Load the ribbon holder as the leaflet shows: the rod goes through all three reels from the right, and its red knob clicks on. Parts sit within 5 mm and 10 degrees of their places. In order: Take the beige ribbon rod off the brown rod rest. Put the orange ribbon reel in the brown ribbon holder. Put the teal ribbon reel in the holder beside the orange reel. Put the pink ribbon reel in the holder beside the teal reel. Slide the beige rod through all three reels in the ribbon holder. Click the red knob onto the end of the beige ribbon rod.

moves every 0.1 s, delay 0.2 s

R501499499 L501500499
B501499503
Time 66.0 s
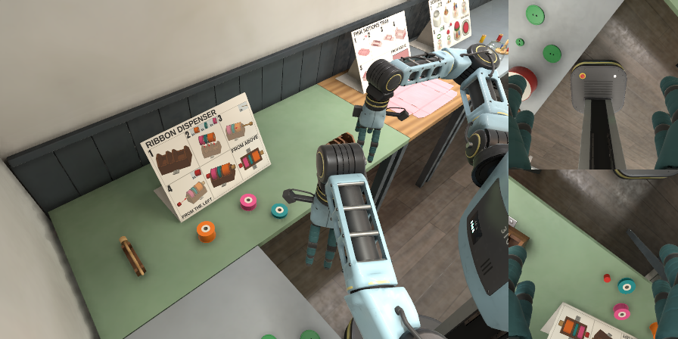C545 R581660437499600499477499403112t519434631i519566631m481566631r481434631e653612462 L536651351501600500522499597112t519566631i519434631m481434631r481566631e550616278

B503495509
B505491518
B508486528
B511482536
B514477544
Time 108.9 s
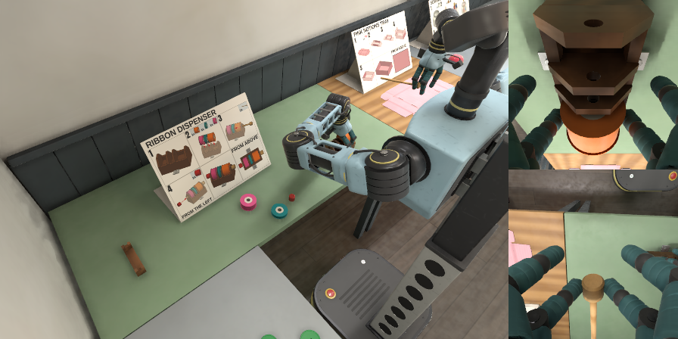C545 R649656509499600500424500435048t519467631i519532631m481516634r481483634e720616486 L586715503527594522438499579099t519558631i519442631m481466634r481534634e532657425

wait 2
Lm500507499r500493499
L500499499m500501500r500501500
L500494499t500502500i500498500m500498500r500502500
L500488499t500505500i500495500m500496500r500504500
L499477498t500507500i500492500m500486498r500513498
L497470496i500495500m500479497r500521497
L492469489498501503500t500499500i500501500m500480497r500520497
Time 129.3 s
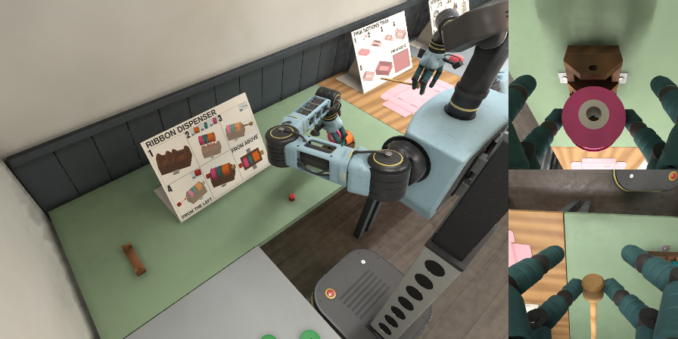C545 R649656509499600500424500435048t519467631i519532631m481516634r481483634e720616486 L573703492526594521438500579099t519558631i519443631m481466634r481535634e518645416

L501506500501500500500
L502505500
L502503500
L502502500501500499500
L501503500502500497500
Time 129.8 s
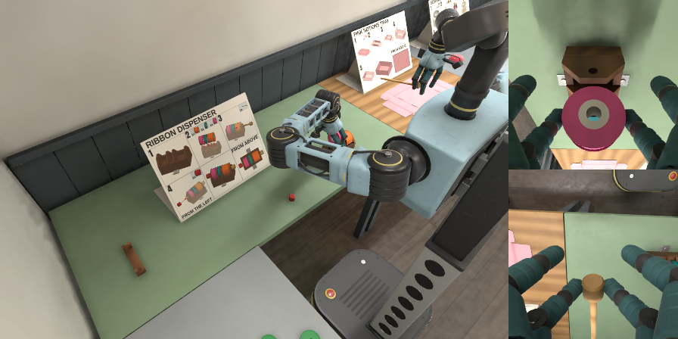C545 R649656509499600500424500435048t519467631i519532631m481516634r481483634e720616486 L574706493526594521438500579099t519558631i519443631m481466634r481535634e519646417

L499504498505500494500
L497506497508500491500
L496509496509500489500e489512478
L496511496509500489500
L497514496507500491500
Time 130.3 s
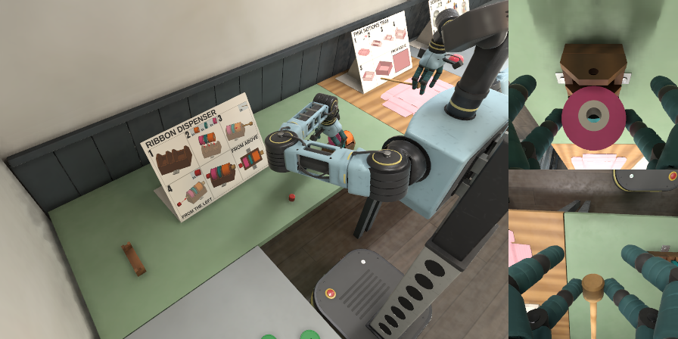C545 R649656509499600500424500435048t519467631i519532631m481516634r481483634e720616486 L574707493533591527438499579099t519558631i519443631m481466634r481535634e517650412

L498516497506500493500
L498518497
L499517498
L500513498501500499500
L500509499
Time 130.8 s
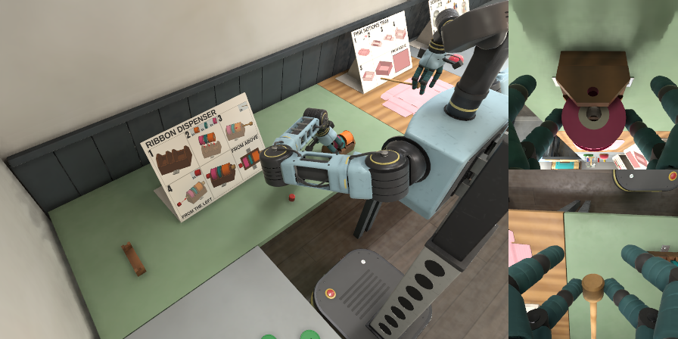C545 R649656509499600500424500435048t519467631i519532631m481516634r481483634e720616486 L573714492543584534438499579099t519558631i519443631m481466634r481535634e515655406

hold
hold
hold
R499503501500497500500 Lm500512499r500489499
R499508503500493501500 L500499498m500504500r500496500
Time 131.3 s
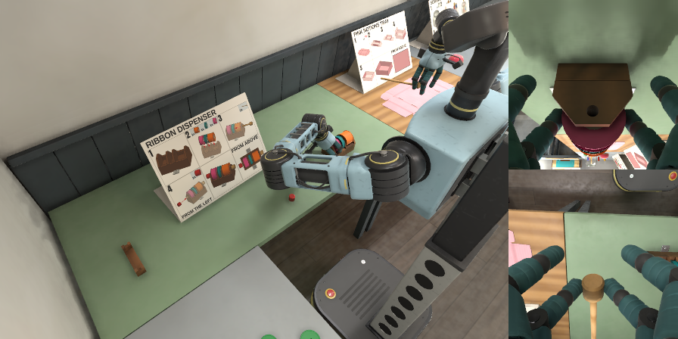C545 R649656509499600500424500435048t519467631i519532631m481516634r481483634e720616486 L573717492543583535438499579099t519558631i519443631m481466634r481535634e516656406

R497519509500485503500 L500494498t500501500i500499500m500499500r500501500
R495530515501476504500 L500487498t500504500i500496500m500497499r500503499
R493541522501467506500 L500477498500500501500t500506500i500494500m500495499r500505499
R491549527501461507500 L498469496499500502500t500506500i500493500m500483496r500518497
R489553530501457508500 L492468488495500506500t500502500i500498500m500476497r500522497
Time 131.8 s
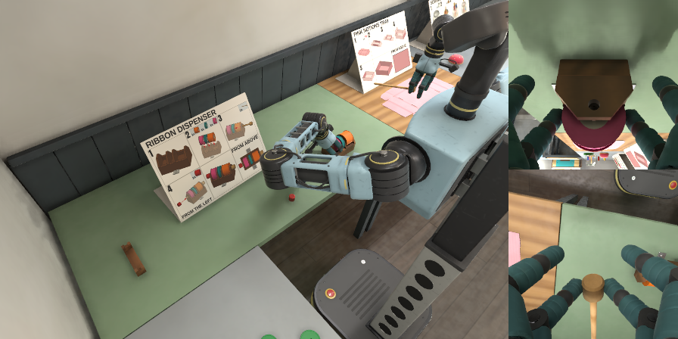C545 R648666514495600499443497418048t519467631i519532631m481516634r481483634e720617486 L573713492543583535438499579106t519562631i519439631m481463634r481538634e515655406

R488555531502455508500 L484472479490500512500t500497500i500503500m500482498r500516498
R487556531503454508500 L474481466484500520500t500493500i500507500m500491499
R486557531503454508500 L466491455479500526500r500502500
R485558532502455508500 L461498447475500531500
R483557531502456508500 L459502443473500533500
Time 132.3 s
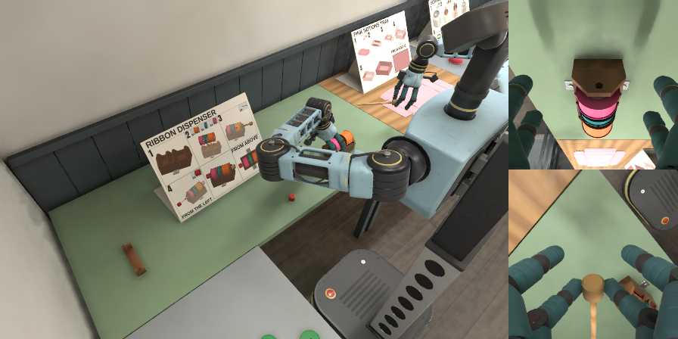C545 R643686527487599494497493400048t519467631i519532631m481516634r481483634e717622492 L567704484529593524438499579102t519559632i519441631m481442631r481558631e512647405

R482553526502460508500 L458503443472500534500m500501500r500499500
R481547519502466507500 L459504444472500535500e507478517
R482537509502475505500 L459505444471500536500e509483519
R483526501502484503500 L461506444472500536500e512485522
R487516496 L463509447473500534500e515482526
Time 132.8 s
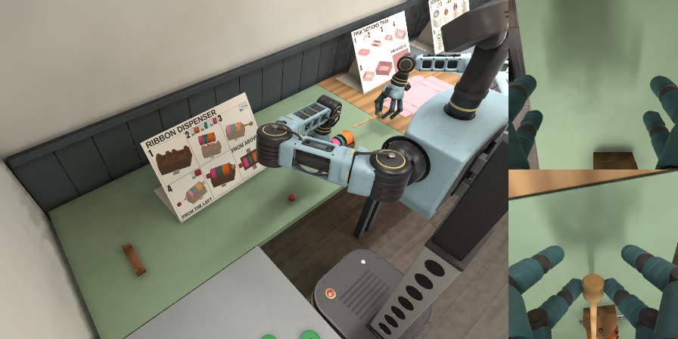C545 R635709538482597485553497415048t519467631i519532631m481516634r481483634e708635503 L549705461483598488438499579099t519558631i519443631m481443631r481557631e511637408

R491508495 L466511452476500531500e518484526
R495503496 L472513461481500524500e515493522
L478514471486500517500
L486512481491500510500
R499500498 L492511489
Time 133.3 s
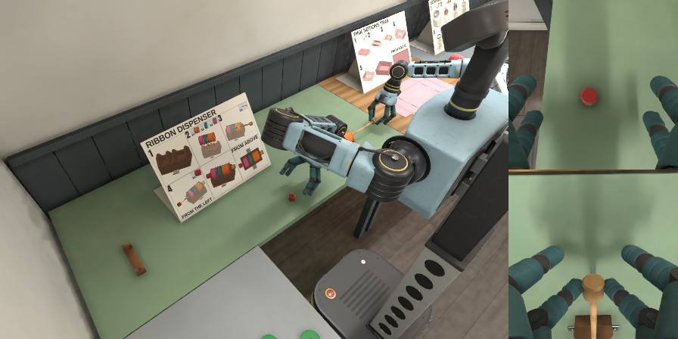C545 R631715538482597484561499421048t519467631i519532631m481516634r481483634e704641506 L534709440446573459439499579099t519558631i519443631m481443631r481557631e517630416

L497506495
L499503498500500501500
R500499499
hold
hold
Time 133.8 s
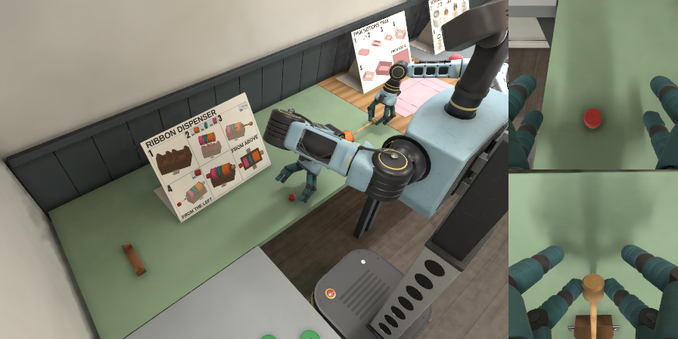C545 R631715538482597484561499421048t519467631i519532631m481516634r481483634e704641506 L531713437441567455439499579099t519558631i519443631m481443631r481557631e518633418

L500502498t500489500i500512500m500511500r500489500
R499499498 L500506498
R498499498500499501500 L499511498t500490500i500511500m500511500r500489500
R496498496 L499515498t500490500i500511500m500511500r500490500
R492498494 L498517497t500489500i500511500m500511500r500489500
R488499490 L498517497t500489500i500511500m500511500r500489500
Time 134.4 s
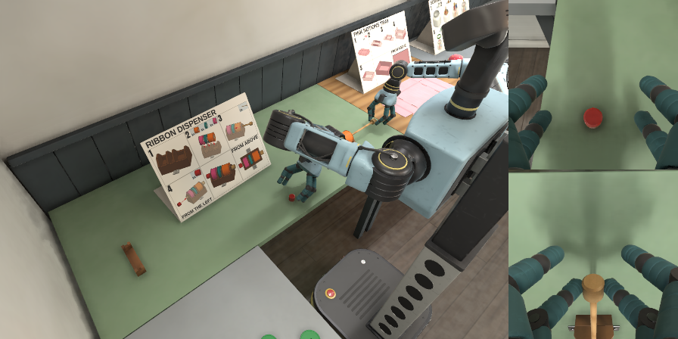C545 R630715538481597484562499421048t519467631i519532631m481516634r481483634e703641506 L531715437441567455439499579075t519546632i519454631m481454631r481546632e519634419

R483499486 L498513497t500498500i500504500m500504500r500496500
R479499482 L499509498t500487497i500521496m500521496r500480496
R476499479 Lt500496499i500506499m500505499r500495499
R474499477 Lt500484497i500521495m500521495r500479495
R472499476 Lt500503501i500493501m500494501r500505501
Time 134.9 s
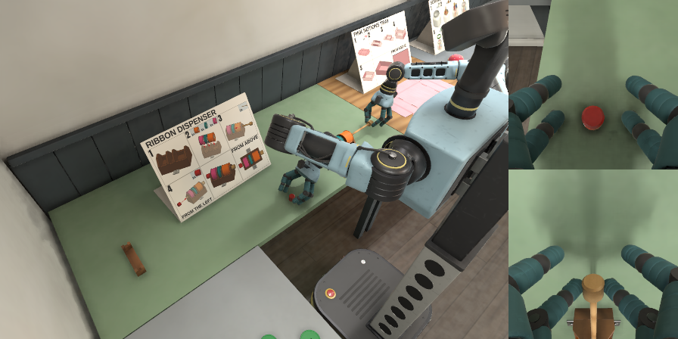C545 R624715533481597484562499421048t519467631i519532631m481516634r481483634e701643508 L530721436441567455439499579042t519530630i519472630m481472630r481529630e519638419

R472499476 Lt500505501
R471499476499500501500
R472499476 Li500495501
R474499477
R476499478
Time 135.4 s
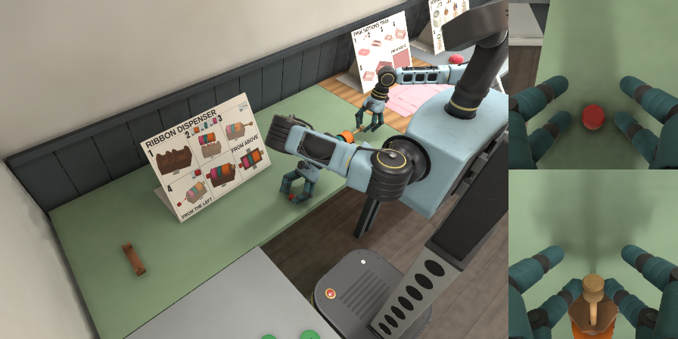C545 R614715524481597484562499421048t519467631i519532631m481516634r481483634e696648510 L530721436441567455439499579046t519531631i519469631m481470631r481530631e519638419

R480499482 Lr500501500
R484499486
R490499490
R494499493
hold
